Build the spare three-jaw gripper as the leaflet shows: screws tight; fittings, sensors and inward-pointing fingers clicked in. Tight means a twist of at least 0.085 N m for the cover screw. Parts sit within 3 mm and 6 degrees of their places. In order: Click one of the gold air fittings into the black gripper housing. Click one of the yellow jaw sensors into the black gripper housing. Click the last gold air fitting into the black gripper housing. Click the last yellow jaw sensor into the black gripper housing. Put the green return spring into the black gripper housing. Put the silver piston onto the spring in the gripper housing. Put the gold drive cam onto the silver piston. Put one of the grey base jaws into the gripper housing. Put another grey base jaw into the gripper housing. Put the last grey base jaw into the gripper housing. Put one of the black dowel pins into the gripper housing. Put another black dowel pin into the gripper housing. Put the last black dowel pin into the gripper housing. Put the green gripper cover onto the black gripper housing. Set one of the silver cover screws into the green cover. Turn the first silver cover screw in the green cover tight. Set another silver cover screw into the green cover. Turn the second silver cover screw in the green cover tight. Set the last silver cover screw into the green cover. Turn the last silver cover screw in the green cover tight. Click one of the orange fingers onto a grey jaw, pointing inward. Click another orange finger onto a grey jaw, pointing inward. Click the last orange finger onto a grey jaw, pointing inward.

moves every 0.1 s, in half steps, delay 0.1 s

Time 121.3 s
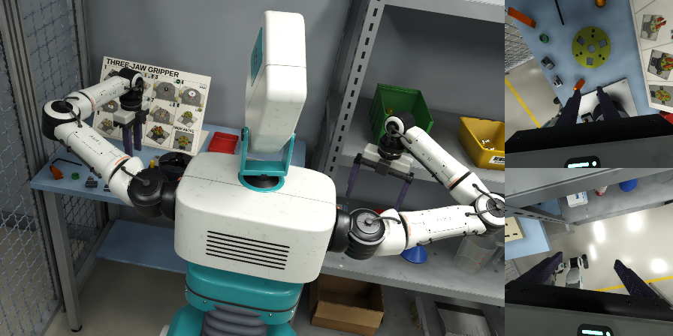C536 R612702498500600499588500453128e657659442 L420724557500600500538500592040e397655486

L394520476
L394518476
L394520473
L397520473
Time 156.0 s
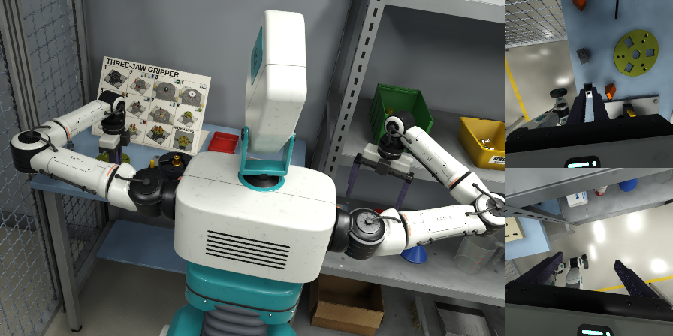C536 R612702498500600499588500453128e657659442 L421730538500600500516501599015e389662471

L589452528500524500500
L592456525498524499500
L592458525500524497500
L591460522501524498500
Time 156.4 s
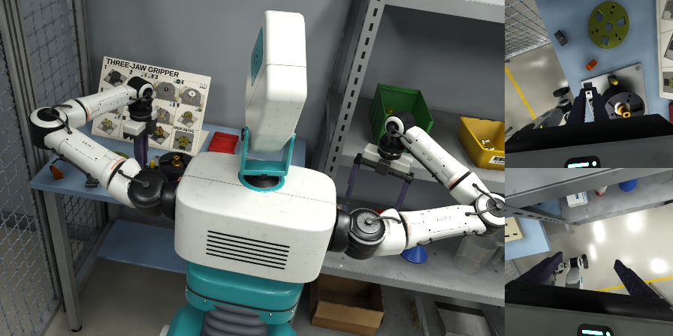C536 R612702498500600499588500453128e657659442 L440720544500600499534501594015e397653485

L593464523501524498500
L593470526500524500500e556464558
L592474528500524500500e561464554
L585480527501524498500e559470548
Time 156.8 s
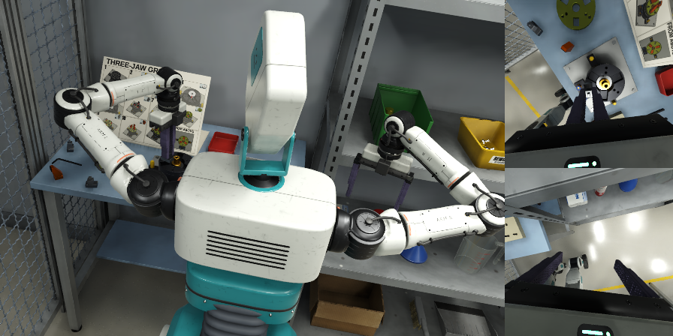C536 R612702498500600499588500453128e657659442 L461713550499600499551501586015e409645497

L560508519501520498500e540492534
L532536511501516498500
L510544506501510498500
L503536503
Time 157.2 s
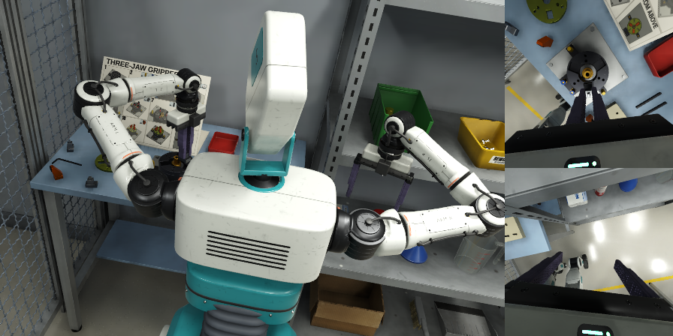C536 R612702498500600499588500453128e657659442 L469718553500600500561501579015e415646503

L500520500500500500500
L500506500
L499502502
hold
